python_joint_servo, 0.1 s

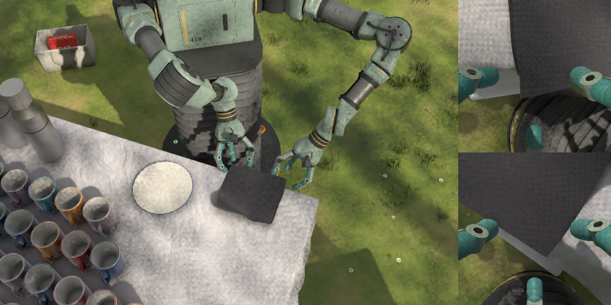R joints 100 -14 -139 126 -165 87 69, 389 26 13, 57 5 -82, -33 -90 -29, 78, tips 0 -47 146, 40 23 146, -41 24 147. L joints 90 54 -126 109 -84 23 -57, 465 175 21, 19 -61 -77, -6 -79 61, 78, tips 0 46 147, 40 -23 147, -41 -24 147. Torso joints 278. Camera 1193 -54 1278, -56 4 -83, 15 99 -5
right.servo_j([1.748, -0.248, -2.432, 2.195, -2.874, 1.524, 1.205])
right.gripper.move(0.078)
right.move_thumb(0.000, -0.047, 0.146)
right.move_index(0.040, 0.023, 0.146)
right.move_middle(-0.041, 0.024, 0.147)
left.servo_j([1.576, 0.940, -2.192, 1.906, -1.457, 0.406, -1.001])
left.gripper.move(0.078)
left.move_thumb(0.000, 0.046, 0.147)
left.move_index(0.040, -0.023, 0.147)
left.move_middle(-0.041, -0.024, 0.147)
torso.move(0.278)

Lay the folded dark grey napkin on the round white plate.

right.servo_j([1.751, -0.248, -2.429, 2.198, -2.872, 1.525, 1.204])
right.move_index(0.041, 0.023, 0.147)
left.servo_j([1.592, 0.937, -2.211, 1.907, -1.441, 0.395, -0.386])
left.move_thumb(0.000, 0.047, 0.147)
left.move_index(0.041, -0.023, 0.147)
torso.move(0.277)
